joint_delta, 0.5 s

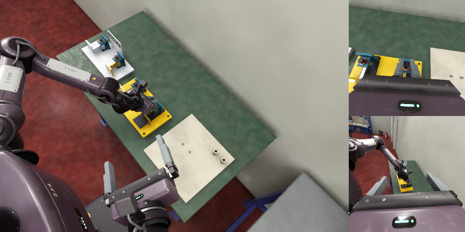R joints 71 46 -8 144 -77 17 -75, 319 -19 1462, 31 88 -36, 93 -20 30, 110. L joints 73 67 -105 111 -23 -45 -64, 551 287 1009, 69 9 -72, 13 -99 0, 17. Torso joints 886. Camera 289 -165 1929, 28 33 -90, 81 -59 4

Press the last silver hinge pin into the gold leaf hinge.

R499499497496500498496500 L474477481465556506473483
